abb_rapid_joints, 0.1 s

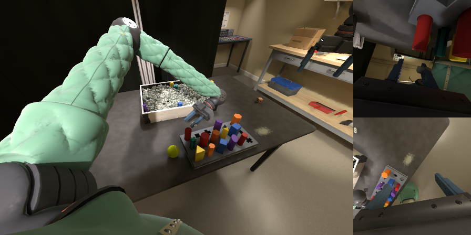R joints 91 45 -65 90 -90 115 -135, 834 -305 399, 0 0 -100, 0 -100 0, 110. L joints 109 25 -129 106 138 -110 35, 568 153 153, -77 48 -42, -53 -85 0, 43. Torso joints 579. Base. Head 24 42. Camera 141 32 594, 67 31 -68, 41 -91 -1
T_ROB_R: MoveAbsJ [91.0,44.6,-65.2,90.0,-89.7,115.2,-134.5], vmax, fine, tool0;
T_ROB_R: g_MoveTo 110.0;
T_ROB_L: MoveAbsJ [108.9,24.7,-129.0,106.0,138.2,-109.8,35.0], vmax, fine, tool0;
T_ROB_L: g_MoveTo 43.3;
Set_torso [578.8];
Set_base [0.0,0.0,0.0];
Set_head [24.2,42.2];

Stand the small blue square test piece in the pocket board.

T_ROB_R: MoveAbsJ [91.0,44.5,-65.2,89.8,-89.7,115.3,-134.6], vmax, fine, tool0;
T_ROB_L: MoveAbsJ [111.0,29.7,-126.7,105.7,131.3,-107.5,30.3], vmax, fine, tool0;
T_ROB_L: g_MoveTo 41.3;
